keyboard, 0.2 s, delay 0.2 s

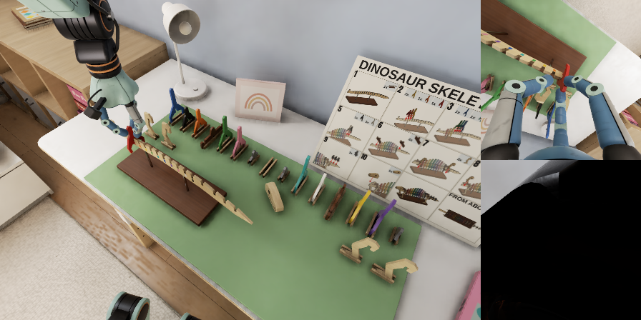R -262 448 461, 1 100 -5, -81 4 59, 18, tips 0 -23 146, 13 6 149, -13 7 148. Base. Camera 600, 0 78 63, 100 0 0

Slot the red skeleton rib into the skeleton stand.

> f2 x15
